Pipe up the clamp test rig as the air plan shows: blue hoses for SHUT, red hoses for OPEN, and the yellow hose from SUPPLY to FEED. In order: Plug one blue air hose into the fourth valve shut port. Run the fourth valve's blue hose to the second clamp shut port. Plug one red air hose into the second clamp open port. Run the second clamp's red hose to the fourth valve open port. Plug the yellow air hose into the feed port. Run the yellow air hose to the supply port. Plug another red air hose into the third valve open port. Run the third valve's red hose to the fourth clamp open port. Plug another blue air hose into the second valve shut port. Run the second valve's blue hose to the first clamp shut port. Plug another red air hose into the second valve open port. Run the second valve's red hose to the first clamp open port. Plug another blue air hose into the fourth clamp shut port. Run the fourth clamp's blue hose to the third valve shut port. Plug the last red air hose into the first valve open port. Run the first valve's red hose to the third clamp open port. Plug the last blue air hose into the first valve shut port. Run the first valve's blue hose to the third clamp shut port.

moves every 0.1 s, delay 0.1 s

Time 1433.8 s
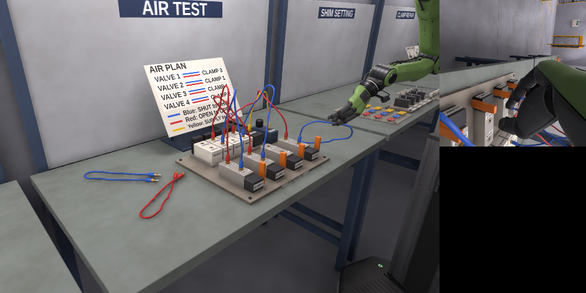C523 R605582505431565531469512406001t519532625i521563625m506533591r487574622e706536549

B450500501
B449500500
B457500500
B470500500
B486500501
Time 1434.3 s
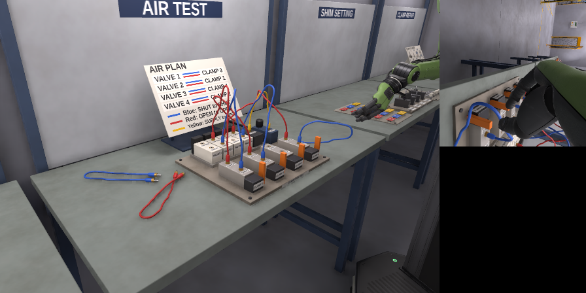C523 R630581515430565531469511406001t519532625i521563625m506533591r487574622e729536558

B497500509
B501500524
B501500541
R501500499 B501500555
B500500562
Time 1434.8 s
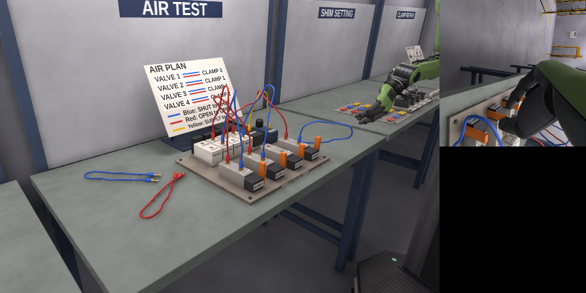C523 R628582507428565525477512403001t519532625i521563625m506533591r487574622e727536560

B500500563
B500500556
R499500500500500500500 B500500545
B500500529
R501499501
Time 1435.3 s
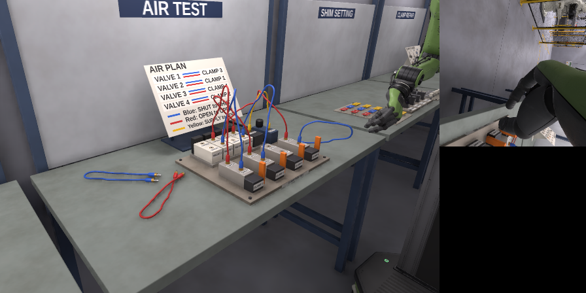C523 R627582487425565510498512401001t519532625i521563625m506533591r487574622e713536558

B504500501
B511500498
B519500499
B526500499
B533500500
